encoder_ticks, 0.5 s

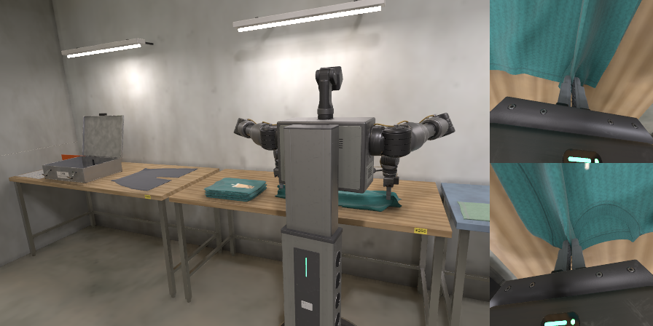R joints 94 24 -116 104 -65 -3 -105, 502 -189 59, 3 0 -100, 100 6 3, 5. L joints 96 56 -118 107 -65 -5 -128, 466 412 58, 3 0 -100, -100 -6 -3, 5. Torso joints 744. Base. Camera -1199 -413 646, 82 53 -23, 54 -84 -6
3123,2323,724,3228,1308,2009,852,5,3137,2690,702,3264,1306,1990,593,5,744,0,0,2048

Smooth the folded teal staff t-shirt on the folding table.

3187,2309,747,3155,1281,2077,801,6,3204,2659,733,3193,1250,2055,562,6,744,0,0,2048
